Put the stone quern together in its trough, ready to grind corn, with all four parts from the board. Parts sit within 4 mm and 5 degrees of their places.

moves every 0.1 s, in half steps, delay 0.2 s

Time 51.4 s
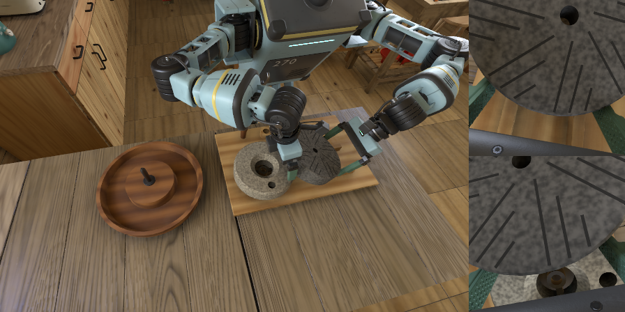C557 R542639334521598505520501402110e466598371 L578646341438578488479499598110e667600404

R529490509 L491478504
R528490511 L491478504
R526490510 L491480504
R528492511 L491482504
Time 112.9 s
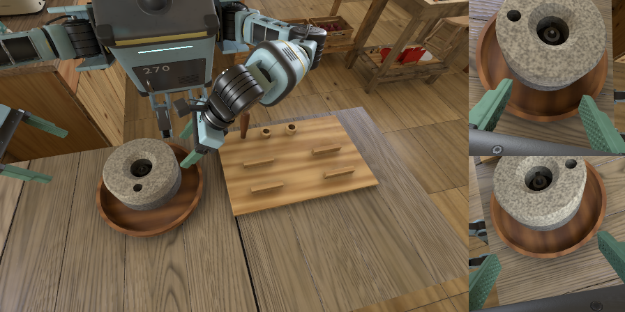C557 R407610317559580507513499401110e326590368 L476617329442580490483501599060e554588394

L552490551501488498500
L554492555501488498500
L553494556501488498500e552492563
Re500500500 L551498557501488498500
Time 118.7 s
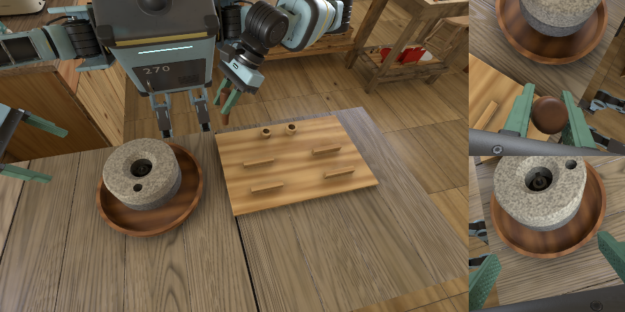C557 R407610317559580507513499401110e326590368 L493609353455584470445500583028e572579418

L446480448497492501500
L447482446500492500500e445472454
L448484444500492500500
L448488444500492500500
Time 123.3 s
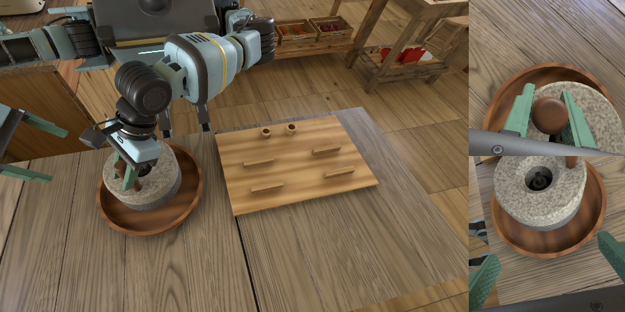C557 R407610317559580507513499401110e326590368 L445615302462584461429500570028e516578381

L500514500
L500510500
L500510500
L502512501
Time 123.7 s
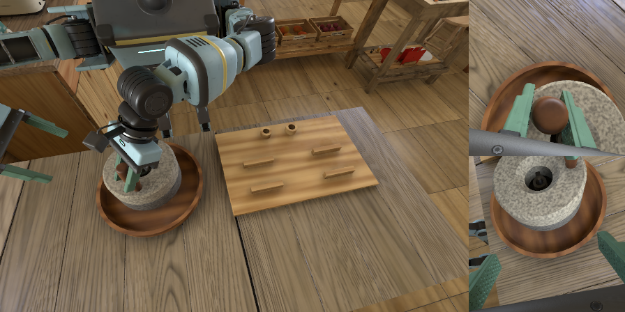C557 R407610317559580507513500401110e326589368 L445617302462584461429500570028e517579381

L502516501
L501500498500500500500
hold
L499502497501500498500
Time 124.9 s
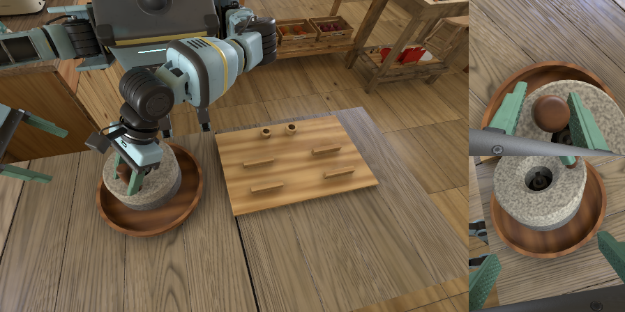C557 R407610317559580507513499401110e326589368 L445617302462584461429500570059e517579381

L502496501501500498540
L503490504500500500537
L507480508
L510470510
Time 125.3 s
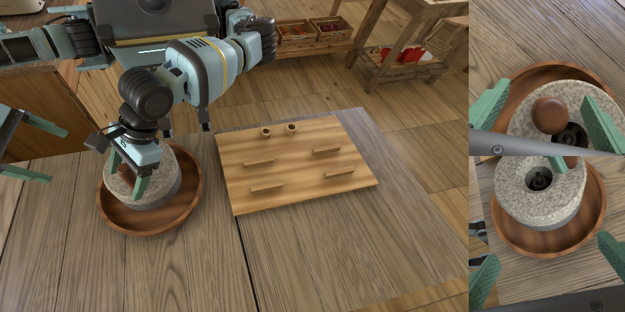C557 R407610317559580507513499401110e326589368 L445616302462584461429500570095e517578381

L516460516
L523452521
L530450532
L535456540500504500500
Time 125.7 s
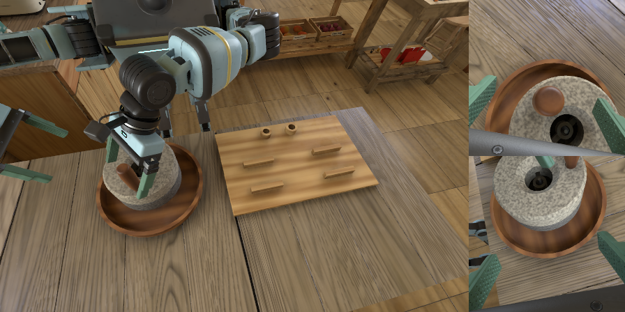C557 R407610317559580507513499401110e326589368 L448609305462584461429500570110e521574384

L541462545500506500500
L544468545502506501500
L547472544503506499500
L546476545501506498500
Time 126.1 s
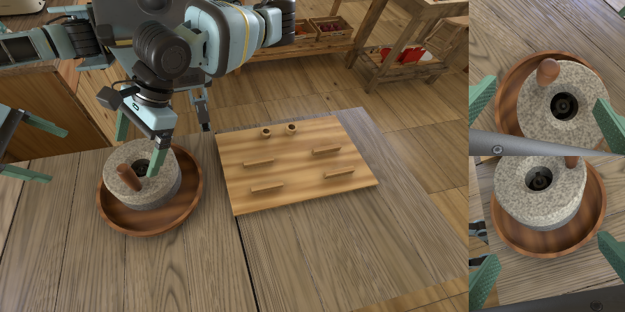C557 R407610317559580507513499401110e326589368 L456600314461584462430501572110e532570389

L547476551500506500500
L550480555502506501500
L551486553503506499500e554494539
L549488552501506498500
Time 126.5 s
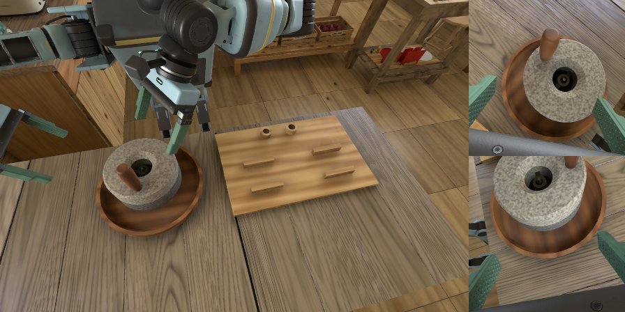C557 R407610317559580507513499401110e326589368 L466595324460584464433500575110e545568396

L547490551500506500500
L546494550502506501500
L543498542
L536498534
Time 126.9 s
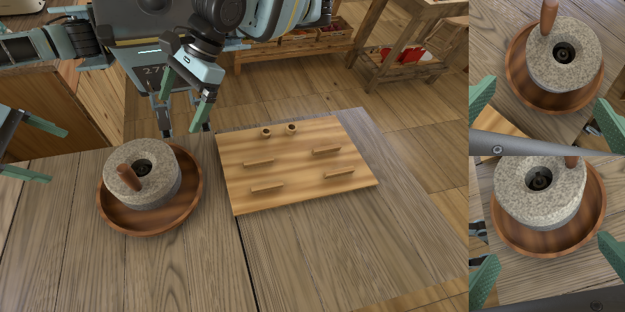C557 R407610317559580507513499401110e326589368 L478592337458584466437500578110e556568405

L527498526501502498500
L517500519
L508500511500502500500
hold
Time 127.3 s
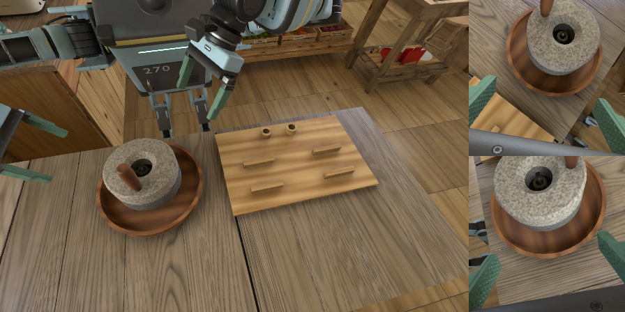C557 R407610317559580507513499401110e326589368 L484592343458584467438500578110e562570410

hold
L500500500
hold
hold
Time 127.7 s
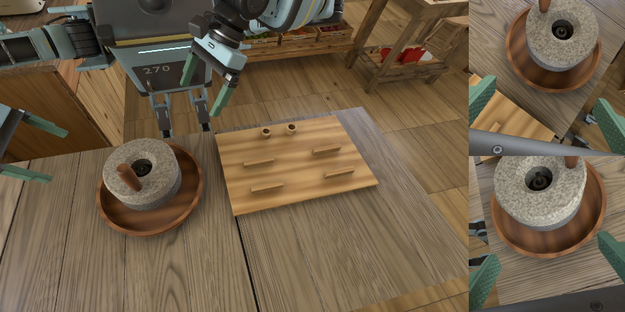C557 R407610317559580507513499401110e326589368 L484592343458584467439500579110e562570410

hold
hold
hold
hold
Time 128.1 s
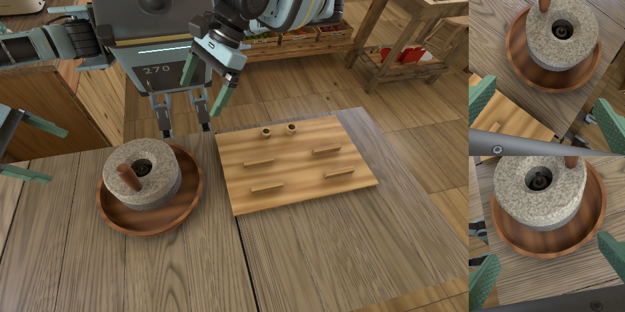C557 R407610317559580507513499401110e326589368 L484592344458584467439500579110e562570410

hold
hold
hold
hold
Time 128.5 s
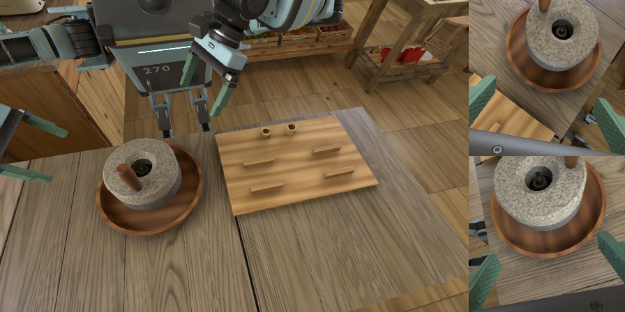C557 R407610317559580507513499401110e326589368 L484592344458584467439500579110e562570410

done
